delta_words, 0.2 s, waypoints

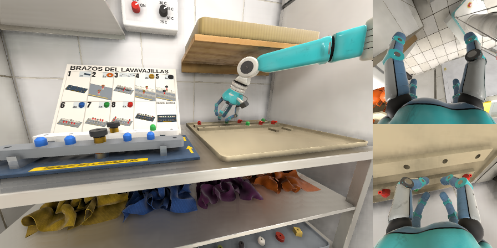R 163 79 560, -30 88 36, -75 -45 49, 35, tips 0 -24 123, 24 0 123, 0 24 124, -24 0 123. L -404 9 -105, 0 100 0, 83 0 56, 126, tips 0 73 123, 73 0 123, 0 -73 123, -73 0 123. Base. Head -34 12. Camera 136, 0 20 98, 100 0 0

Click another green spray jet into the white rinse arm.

R right 21 down 1 away 26 tipnear 3 tipright 7 close 1t500500500i500500500m500500500r500500500 L right 0
